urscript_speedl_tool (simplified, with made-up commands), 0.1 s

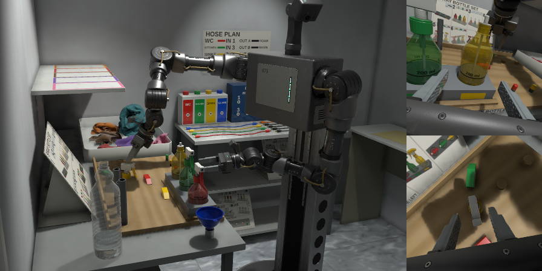R -291 576 1597, -48 87 10, 20 0 98, 50. L 9 587 1538, -99 14 -7, -7 0 100, 88. Base. Camera 695, 1 29 96, 100 -2 0

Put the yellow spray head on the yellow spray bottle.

right: speedl(in_tool([0.011, -0.002, 0.046, 0.00, 0.00, 0.00]), a=5)
right: rq_move(133)
left: speedl(in_tool([0.000, 0.000, 0.000, 0.00, 0.00, 0.00]), a=5)
left: rq_move(51)
set_base([0.000, 0.000, 0.00])
